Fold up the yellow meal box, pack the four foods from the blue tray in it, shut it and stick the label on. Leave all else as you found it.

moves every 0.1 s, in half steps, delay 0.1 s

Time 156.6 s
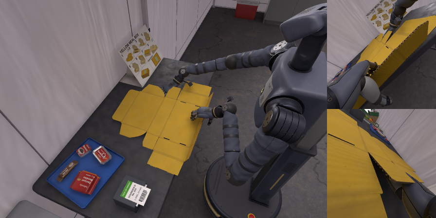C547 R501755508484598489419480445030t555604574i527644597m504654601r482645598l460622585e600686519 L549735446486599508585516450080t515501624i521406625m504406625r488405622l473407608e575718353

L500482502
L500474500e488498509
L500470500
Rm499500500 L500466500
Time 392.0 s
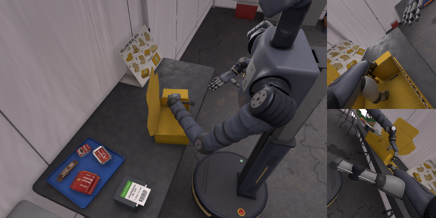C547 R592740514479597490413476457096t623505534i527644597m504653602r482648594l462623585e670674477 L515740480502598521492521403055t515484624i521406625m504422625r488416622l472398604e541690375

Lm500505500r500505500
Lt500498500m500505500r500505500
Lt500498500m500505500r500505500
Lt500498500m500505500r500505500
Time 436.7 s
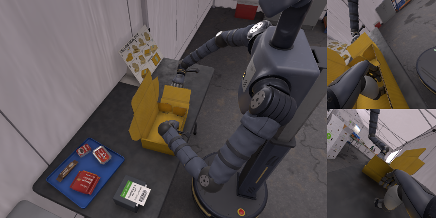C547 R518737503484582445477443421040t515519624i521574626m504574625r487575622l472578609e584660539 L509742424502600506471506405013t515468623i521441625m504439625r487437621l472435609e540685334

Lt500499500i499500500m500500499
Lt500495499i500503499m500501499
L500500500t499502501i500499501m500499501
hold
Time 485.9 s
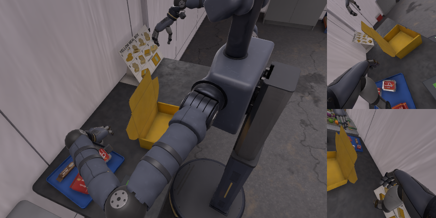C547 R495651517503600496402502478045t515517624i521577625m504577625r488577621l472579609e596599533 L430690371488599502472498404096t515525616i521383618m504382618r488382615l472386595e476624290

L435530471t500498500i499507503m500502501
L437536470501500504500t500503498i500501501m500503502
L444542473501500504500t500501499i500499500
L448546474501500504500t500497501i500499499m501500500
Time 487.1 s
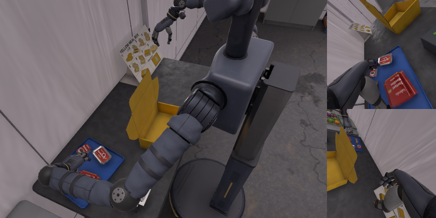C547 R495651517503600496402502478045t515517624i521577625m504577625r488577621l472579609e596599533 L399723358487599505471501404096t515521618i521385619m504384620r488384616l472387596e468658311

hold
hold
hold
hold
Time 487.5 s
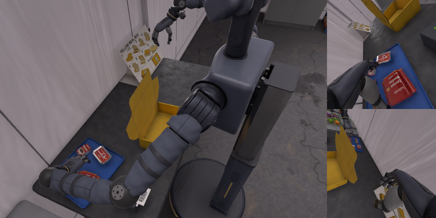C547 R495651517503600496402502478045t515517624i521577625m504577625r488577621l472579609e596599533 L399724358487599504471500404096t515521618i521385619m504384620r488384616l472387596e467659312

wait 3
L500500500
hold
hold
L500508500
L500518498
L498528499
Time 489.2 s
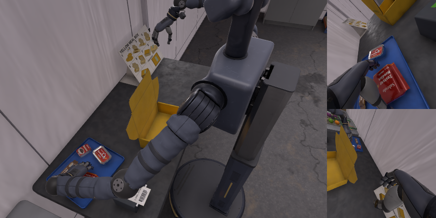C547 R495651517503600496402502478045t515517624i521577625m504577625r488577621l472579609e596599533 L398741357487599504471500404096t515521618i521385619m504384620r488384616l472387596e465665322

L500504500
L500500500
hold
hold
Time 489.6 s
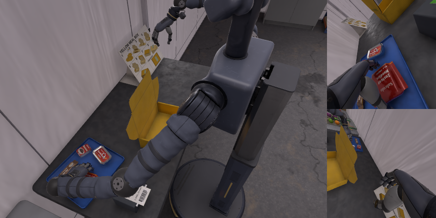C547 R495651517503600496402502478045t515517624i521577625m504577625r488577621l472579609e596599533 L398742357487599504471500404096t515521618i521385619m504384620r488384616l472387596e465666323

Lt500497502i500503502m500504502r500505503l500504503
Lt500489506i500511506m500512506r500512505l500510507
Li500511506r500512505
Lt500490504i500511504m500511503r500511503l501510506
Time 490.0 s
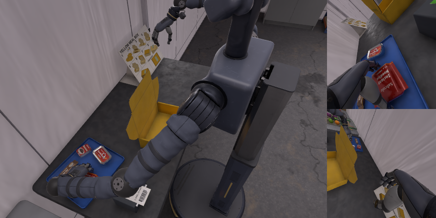C547 R495651517503600496402502478045t515517624i521577625m504577625r488577621l472579609e596599533 L398742357486599504471500404096t515516621i521391622m504391624r488392620l471393601e465666323

Lt500489502i500510502m500510501r500511501l501509505
Li500508501m500512500r500512500l501509504
Lt500502499i500502500m500500501r500499500l500503501
Lt499496501i500502501m500498500r500501500
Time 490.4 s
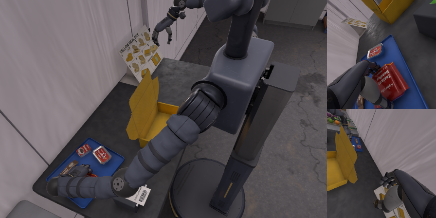C547 R495651517503600496402502478045t515517624i521577625m504577625r488577621l472579609e596599533 L398742357487599504471500404095t516511623i521401625m504402625r488402621l473405607e465666323

Lt499489503i500504501m500498500r500501500
Lt500486504i500505502m500502500r500502500l500499500
Li500507501m500508500r500502500l500500501
Lt500484504i500511501r500503501l500505502
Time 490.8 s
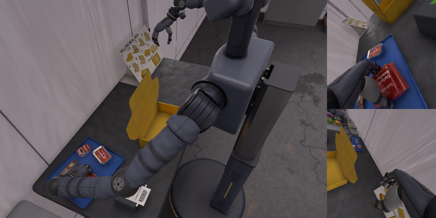C547 R495651517503600496402502478045t515517624i521577625m504577625r488577621l472579609e596599533 L398742357486599504471500404094t515509624i521400626m504400626r487401621l472403606e465666323

Lt500485503
Li500509501m500505500
Lt500485503i500508501
Lr500501500
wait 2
Le502510510
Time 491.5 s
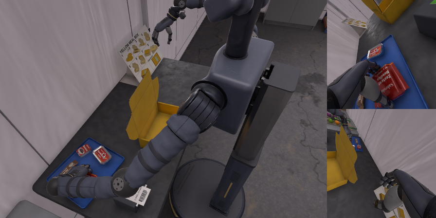C547 R495651517503600496402502478045t515517624i521577625m504577625r488577621l472579609e596599533 L398742357486599504471500404092t515509624i521402625m504402625r487402622l472408608e465666323

L500490500
L502472500
L502450501
L506436500
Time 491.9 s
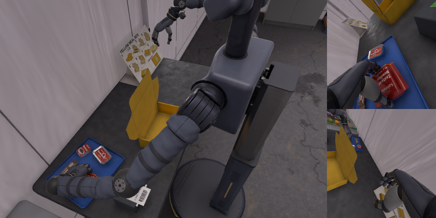C547 R495651517503600496402502478045t515517624i521577625m504577625r488577621l472579609e596599533 L398738357486599504471500404092t515509624i521402625m504402625r487402622l472408608e467665320

L515434502
L527442501
L546452501
L568456500
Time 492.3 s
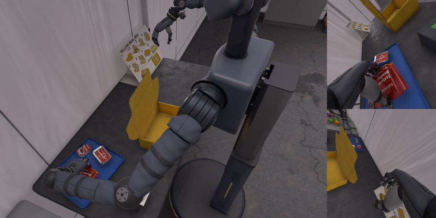C547 R495651517503600496402502478045t515517624i521577625m504577625r488577621l472579609e596599533 L401726357486599504471500404092t515509624i521402625m504402625r487402622l472408608e470662312

L587458501
L598464504
L603470507t498486503r500502500
L602476514e550452446
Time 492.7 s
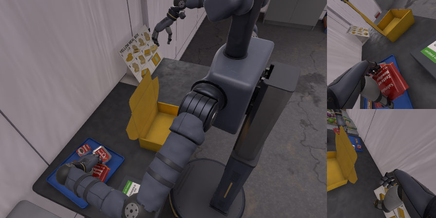C547 R495651517503600496402502478045t515517624i521577625m504577625r488577621l472579609e596599533 L419717357486599504471499404092t515509624i521402625m504402625r487402622l472408608e481653295

L596482519e555484464
L588488523500502498500e550498477
L585492526e543500483
L586496532t501485503r500503500e540502486
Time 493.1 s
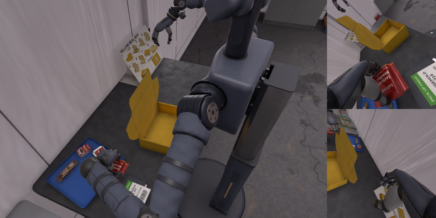C547 R495651517503600496402502478045t515517624i521577625m504577625r488577621l472579609e596599533 L440713361486599504470500405092t514509624i521403625m504402625r487402621l472408608e493646286

L588498538501502498500e534502489
L585498543
L578500549500504500500
L571500554
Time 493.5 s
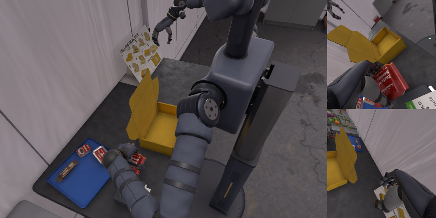C547 R495651517503600496402502478045t515517624i521577625m504577625r488577621l472579609e596599533 L461713370487599504469500405092t515509624i521403625m504402625r487402621l472408608e500647283

L561498561t499486503r500503501
L554500569
L548500575e483568537
L541500582e493596553
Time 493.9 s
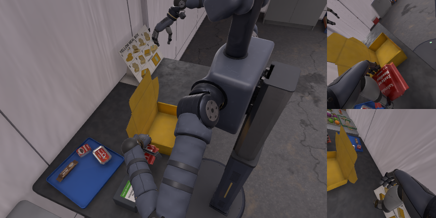C547 R495651517503600496402502478045t515517624i521577625m504577625r488577621l472579609e596599533 L473713382486599504468499405092t515509624i521403625m504402625r487402622l472408608e497650286

L539500589r500502500e497606571
L536500594e497604585
L533500593e498594591
L530500585e498578591
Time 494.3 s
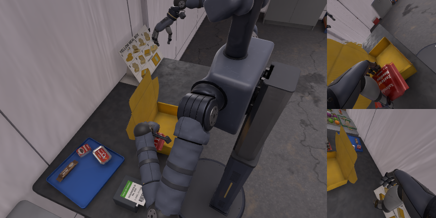C547 R495651517503600496402502478045t515517624i521577625m504577625r488577621l472579609e596599533 L482713401487599504468499405092t515509624i521403625m504402625r487402622l472408608e496672301

L527504574e501560580
L523512560e506544565
L517522545e512530547
L512532532e516520529
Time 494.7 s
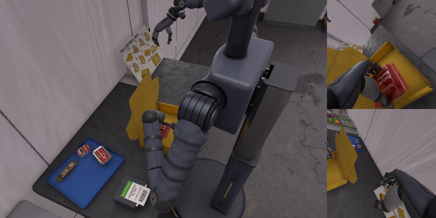C547 R495651517503600496402502478045t515517624i521577625m504577625r488577621l472579609e596599533 L488714418487599504468499405092t515509624i521403625m504402625r487402622l472408608e496687319

L507528519e512512516
L502514508e505506505
hold
hold
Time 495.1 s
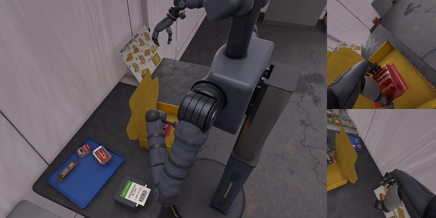C547 R495651517503600496402502478045t515517624i521577625m504577625r488577621l472579609e596599533 L490720423487599504468500405092t515509624i521403625m504402625r487402622l472408608e499690323

hold
L501508496
L500516494
L500526494
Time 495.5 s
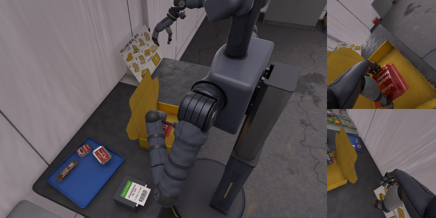C547 R495651517503600496402502478045t515517624i521577625m504577625r488577621l472579609e596599533 L490721422487599504468500405092t515509624i521403625m504402625r487402622l472408608e499689322

L502534493
L500540494
L499542496
L500544498
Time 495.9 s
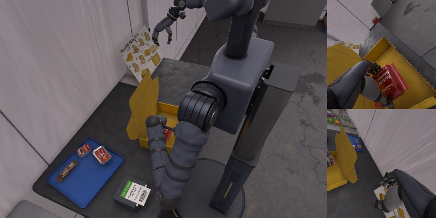C547 R495651517503600496402502478045t515517624i521577625m504577625r488577621l472579609e596599533 L490730421487599504468500405092t515509624i521403625m504402625r487402622l472408608e501689320

L500542498
L500538498
L502534500
L504530499
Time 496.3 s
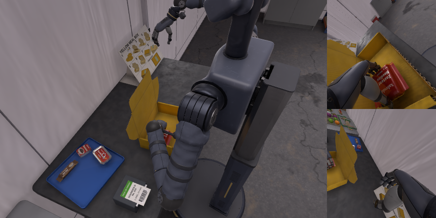C547 R495651517503600496402502478045t515517624i521577625m504577625r488577621l472579609e596599533 L490738421487599504468500405092t515509624i521403625m504402625r487402622l472408608e503689320

L504522499e511504501
L502512500e509502502
Le502500501
hold
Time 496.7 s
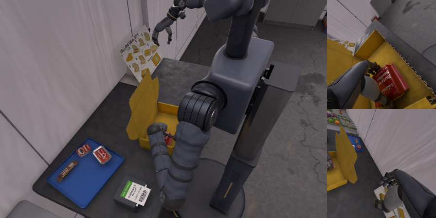C547 R495651517503600496402502478045t515517624i521577625m504577625r488577621l472579609e596599533 L490742421487599504468500405092t515509624i521403625m504402625r487402622l472408608e505690320

hold
L498500500t500493502i500504501m500502501r500501500
L500502500t499500500i500501500m500501500r500500501
Lt500501500i500498500m500498500r500498500l500498500
Lt500502500i500497500m500497500r500497500l500497499
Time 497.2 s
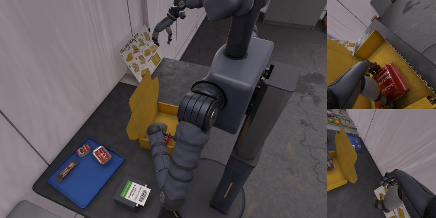C547 R495651517503600496402502478045t515517624i521577625m504577625r488577621l472579609e596599533 L490742421487599504468500405094t514511623i521402625m504402626r487402622l472408608e504690320

Lt500503499i500498501m500496500r500496500l500496499
Lt500505497i500492498m500492499r500492499l500493497
Lt500504498i500494498r500493499l500490495
Lt501500500l500491495
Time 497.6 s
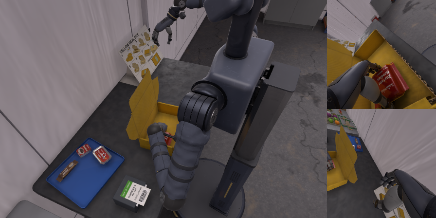C547 R495651517503600496402502478045t515517624i521577625m504577625r488577621l472579609e596599533 L490742421487599504468500405096t514514622i521396625m504395625r487395621l472402606e505690320

L500498500
L498480500
L499460502
L500440502
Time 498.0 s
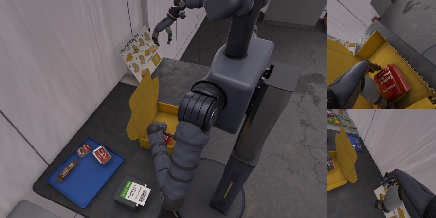C547 R495651517503600496402502478045t515517624i521577625m504577625r488577621l472579609e596599533 L490739421487599505468500405096t515514622i521397625m504392624r487392621l472396602e504690320

L504422499
L503410497e481496505
L500406490e480494503
L497426462499492496500e489480472
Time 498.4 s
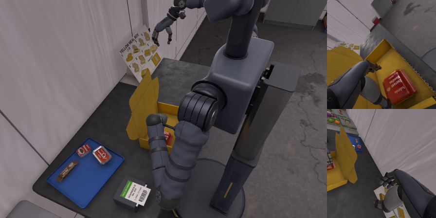C547 R495651517503600496402502478045t515517624i521577625m504577625r488577621l472579609e596599533 L491721421486599505468500405096t515514622i521397625m504392624r487392621l472396602e501689320

L493454432499484494500e504460433
L486476411499482494500e512440408
L478488402499484496500e512418398
L469494402499486496500e510400399
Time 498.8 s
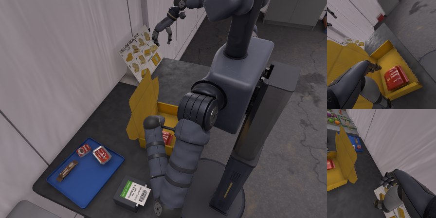C547 R495651517503600496402502478045t515517624i521577625m504577625r488577621l472579609e596599533 L487712402490599503480501402096t515514622i521397625m504392624r487392621l472396602e501675302

L464494406499486496500e508388409
L457496412500482498500e514390424
L450498416500478498500e525406442
L445500419499476496500e539434459
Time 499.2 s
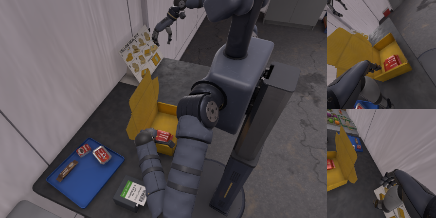C547 R495651517503600496402502478045t515517624i521577625m504577625r488577621l472579609e596599533 L479711385492600502491501400096t515514622i521397625m504392624r487392621l472396602e503657287

L439502420501474496500e554466476
L435504419501472498500e574510492
L432504418501472498500e581544509
L434506424501470498500e557540513
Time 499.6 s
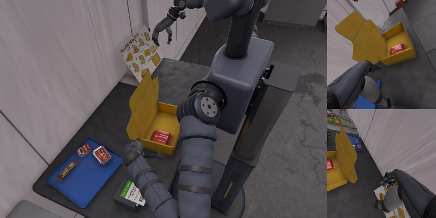C547 R495651517503600496402502478045t515517624i521577625m504577625r488577621l472579609e596599533 L466711368494600502511503401096t515514622i521397625m504392624r487392621l472396602e515649281

L432506435501468498500e525520508
L430506450501466496500
L424506469500466498500
L414506486500466500500
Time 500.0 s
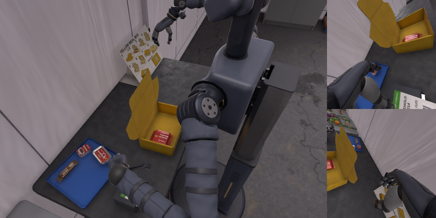C547 R495651517503600496402502478045t515517624i521577625m504577625r488577621l472579609e596599533 L450712355496600503535504406096t515514622i521397625m504392624r487392621l472396602e522655283

L405506499500468500500
L401508506500470498500
L401508515500472500500
L403508518500472500500
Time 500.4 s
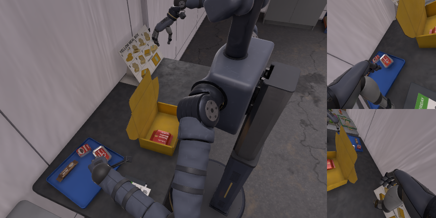C547 R495651517503600496402502478045t515517624i521577625m504577625r488577621l472579609e596599533 L427714356497600502558503419096t515514622i521397625m504392624r487392621l472396602e504659288

L406506521500472500500
L405506526500472500500
L402508531502474501500
L403512532502474501500
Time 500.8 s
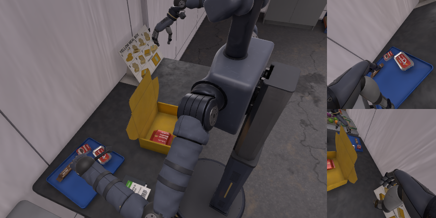C547 R495651517503600496402502478045t515517624i521577625m504577625r488577621l472579609e596599533 L409715360498600502572503431096t515514622i521397625m504392624r487392621l472396602e492662294

L407518532500476500500
L409528531500480500500
L408534529500484502500
L417538529499486502500
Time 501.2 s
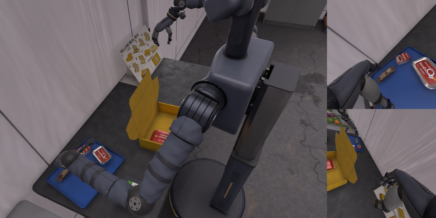C547 R495651517503600496402502478045t515517624i521577625m504577625r488577621l472579609e596599533 L385721367498600502584503446096t515514622i521397625m504392624r487392621l472396602e476671315

L427538531499488502500
L445532528499492502500
L461522524499494502500
L481512515
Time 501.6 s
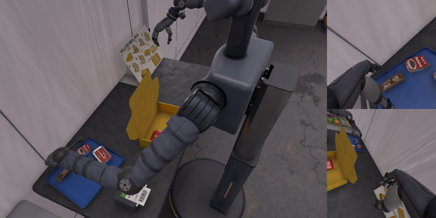C547 R495651517503600496402502478045t515517624i521577625m504577625r488577621l472579609e596599533 L372728373498600502588503452096t515514622i521397625m504392624r487392621l472396602e467672330

L495504505
hold
hold
L500506502t500496502i500503501m500504501r500503501l500504502
